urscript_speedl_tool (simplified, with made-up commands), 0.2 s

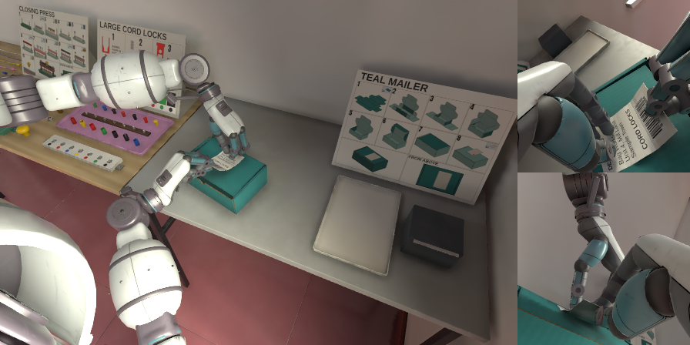R -167 642 604, 65 50 58, 39 -87 31, 0, tips 22 53 152, 25 68 154, 9 56 78. L -107 649 671, 0 100 -1, -79 0 61, 8, tips 21 -44 153, 30 -72 155, 6 -72 154. Base. Camera 1548, -2 74 67, 100 3 0

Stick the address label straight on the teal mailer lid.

right: speedl(in_tool([0.000, 0.000, 0.000, 0.00, 0.00, 0.00]), a=5)
right: rq_move(254)
right: set_thumb([0.000, 0.000, 0.000])
right: set_index([0.000, 0.000, 0.000])
right: set_middle([0.000, 0.000, 0.000])
left: speedl(in_tool([0.000, -0.002, 0.042, 0.00, 0.00, 0.00]), a=5)
left: rq_move(239)
left: set_thumb([0.000, 0.000, 0.000])
left: set_index([0.000, 0.000, 0.000])
left: set_middle([0.000, 0.000, 0.000])
set_base([0.000, 0.000, 0.00])
